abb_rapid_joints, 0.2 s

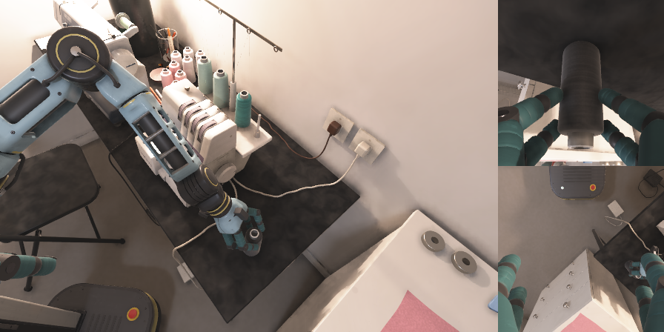R joints 139 3 -84 64 134 -115 -16, 347 27 487, 0 0 -100, 0 100 0, 112, tips 19 -66 131, 19 66 131, -19 66 131, -19 -66 131. L joints -50 129 23 108 -113 21 146, 568 283 89, 58 -16 -80, 26 97 0, 33, tips 18 24 131, 19 -25 132, -19 -25 132, -19 26 131. Torso joints 605. Camera 538 48 734, 1 58 -82, 99 8 7
T_ROB_R: MoveAbsJ [138.7,3.3,-84.3,64.0,133.8,-115.3,-16.4], vmax, fine, tool0;
T_ROB_R: g_MoveTo 111.7;
T_ROB_R: Set_thumb [18.6,-65.8,131.2];
T_ROB_R: Set_index [18.6,65.7,131.2];
T_ROB_R: Set_middle [-18.6,65.7,131.2];
T_ROB_R: Set_ring [-18.6,-65.7,131.2];
T_ROB_L: MoveAbsJ [-50.4,129.1,22.7,108.1,-113.3,21.0,145.7], vmax, fine, tool0;
T_ROB_L: g_MoveTo 32.6;
T_ROB_L: Set_thumb [18.4,24.1,131.1];
T_ROB_L: Set_index [18.6,-24.8,131.8];
T_ROB_L: Set_middle [-18.6,-25.2,131.6];
T_ROB_L: Set_ring [-18.6,25.6,131.4];
Set_torso [604.6];

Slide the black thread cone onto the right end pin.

T_ROB_L: MoveAbsJ [-50.5,129.2,22.7,108.0,-113.1,20.9,145.6], vmax, fine, tool0;
T_ROB_L: g_MoveTo 15.3;
T_ROB_L: Set_thumb [18.4,15.1,128.1];
T_ROB_L: Set_index [18.6,-7.6,126.2];
T_ROB_L: Set_middle [-18.6,-8.0,126.1];
T_ROB_L: Set_ring [-18.6,8.2,125.8];
